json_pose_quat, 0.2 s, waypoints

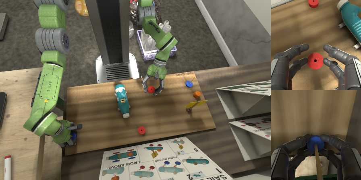R 686 -270 27, 10 1 -99, 99 5 10, 18, tips 20 -17 145, 18 17 145, -18 14 145, -18 -15 145. L 524 158 77, 47 -24 -85, -46 -89 -1, 30, tips 18 23 146, 18 -23 147, -18 -26 147, -18 24 147. Base. Camera 798 -10 740, -39 12 -91, 18 98 5
{"right": {"position": [0.686, -0.270, 0.027], "rotation": [0.032, 0.689, 0.723, 0.039], "gripper": 0.018, "thumb": [0.020, -0.017, 0.145], "index": [0.018, 0.017, 0.145], "middle": [-0.018, 0.014, 0.145], "ring": [-0.018, -0.015, 0.145]}, "left": {"position": [0.524, 0.158, 0.077], "rotation": [0.063, 0.933, -0.230, 0.269], "gripper": 0.030, "thumb": [0.018, 0.023, 0.146], "index": [0.018, -0.023, 0.147], "middle": [-0.018, -0.026, 0.147], "ring": [-0.018, 0.024, 0.147]}, "base": [0.000, 0.000, 0.000]}

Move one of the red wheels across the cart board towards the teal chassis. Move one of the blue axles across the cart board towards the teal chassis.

{"right": {"gripper": 0.003, "thumb": [0.018, 0.002, 0.137], "index": [0.018, -0.011, 0.132], "middle": [-0.018, -0.010, 0.134], "ring": [-0.018, 0.011, 0.132]}, "left": {"position": [0.506, 0.121, 0.073], "rotation": [0.086, 0.915, -0.297, 0.261], "thumb": [0.018, 0.023, 0.147], "middle": [-0.018, -0.018, 0.145], "ring": [-0.018, 0.018, 0.146]}}
